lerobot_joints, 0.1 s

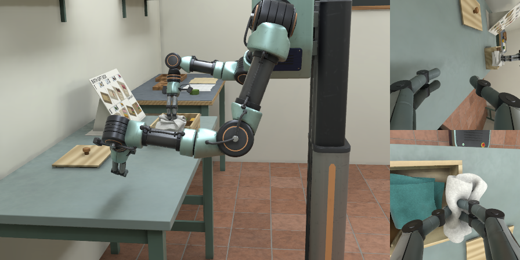R joints 14 44 85 60 -101 -90, 471 -434 123, 1 28 -96, 1 96 28, 7, tips 0 -13 144, 12 11 146, -12 11 146. L joints 13 14 86 66 -88 84, 521 141 111, 15 -79 -60, -21 -61 76, 50, tips 0 34 146, 12 -33 147, -12 -33 147. Torso joints 800. Base. Camera 110 1551 563, 13 -96 -24, -99 -13 -2
{"right_j1.pos": 14.1, "right_j2.pos": 44.1, "right_j3.pos": 85.0, "right_j4.pos": 60.0, "right_j5.pos": -100.6, "right_j6.pos": -89.7, "right_grip.pos": 6, "right_thumb_x.pos": 0.0, "right_thumb_y.pos": -12.9, "right_thumb_z.pos": 144.0, "right_index_x.pos": 11.5, "right_index_y.pos": 11.1, "right_index_z.pos": 145.8, "right_middle_x.pos": -11.5, "right_middle_y.pos": 11.4, "right_middle_z.pos": 145.6, "left_j1.pos": 12.9, "left_j2.pos": 13.7, "left_j3.pos": 85.7, "left_j4.pos": 66.0, "left_j5.pos": -87.6, "left_j6.pos": 83.9, "left_grip.pos": 40, "left_thumb_x.pos": 0.0, "left_thumb_y.pos": 34.2, "left_thumb_z.pos": 145.6, "left_index_x.pos": 11.5, "left_index_y.pos": -32.9, "left_index_z.pos": 146.8, "left_middle_x.pos": -11.5, "left_middle_y.pos": -33.1, "left_middle_z.pos": 146.8, "t1.pos": 800.2, "forward.pos": 0.0, "left.pos": 0.0, "turn_left.pos": 0.0}

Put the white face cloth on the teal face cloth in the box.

{"right_j1.pos": 14.1, "right_j2.pos": 44.0, "right_j3.pos": 84.6, "right_j4.pos": 58.8, "right_j5.pos": -100.6, "right_j6.pos": -90.4, "right_grip.pos": 0, "right_thumb_x.pos": 0.0, "right_thumb_y.pos": 4.7, "right_thumb_z.pos": 135.2, "right_index_x.pos": 11.5, "right_index_y.pos": -3.7, "right_index_z.pos": 139.1, "right_middle_x.pos": -11.5, "right_middle_y.pos": -1.5, "right_middle_z.pos": 140.3, "left_j1.pos": 13.0, "left_j2.pos": 13.7, "left_j3.pos": 85.7, "left_j4.pos": 66.0, "left_j5.pos": -87.7, "left_j6.pos": 83.9, "left_grip.pos": 40, "left_thumb_x.pos": 0.0, "left_thumb_y.pos": 34.9, "left_thumb_z.pos": 145.6, "left_index_x.pos": 11.5, "left_index_y.pos": -32.5, "left_index_z.pos": 146.7, "left_middle_x.pos": -11.5, "left_middle_y.pos": -32.7, "left_middle_z.pos": 146.7, "t1.pos": 800.1, "forward.pos": -0.1, "left.pos": 0.2, "turn_left.pos": 0.0}
